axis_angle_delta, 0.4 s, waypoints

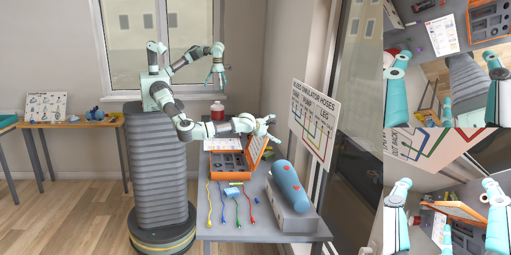R 577 -514 312, 78 45 -43, -37 -22 -90, 142, tips 0 -82 147, 71 41 147, -71 41 147. L 453 1 470, 0 0 -100, 0 -100 0, 142, tips 0 82 147, 71 -41 147, -71 -41 147. Base. Camera -84 -1677 828, 19 92 -35, 98 -21 -3

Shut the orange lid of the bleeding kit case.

right position: 1.3 0.9 -2.7; rotation: 0.20 -0.98 -0.07 0.4; index: 0.0 0.0 0.0
left position: 0.0 0.0 0.0
base: 0.0 0.0 0.0
